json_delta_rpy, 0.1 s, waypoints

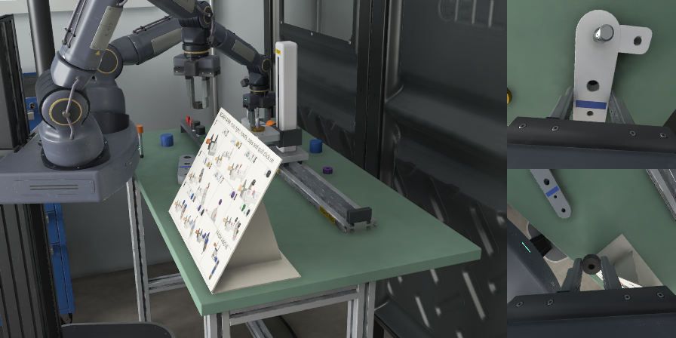R 354 3 262, 0 0 -100, 94 -34 0, 28. L 526 568 28, 0 0 -100, 87 50 0, 50. Base. Camera 471 -1604 664, 1 94 -34, 100 -2 -2

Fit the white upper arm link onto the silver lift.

{"right": {"position": {"x": -0.5, "y": -0.5, "z": 0.2}, "rotation": {"roll": -0.6, "pitch": 0.0, "yaw": -0.7}, "grip": 0.15}, "left": {"position": {"x": -9.2, "y": -9.2, "z": 38.7}, "rotation": {"roll": 0.0, "pitch": -0.1, "yaw": -12.2}, "grip": 0.35}, "base": {"forward": 0.5, "left": -0.6, "turn_left": 0.0}}
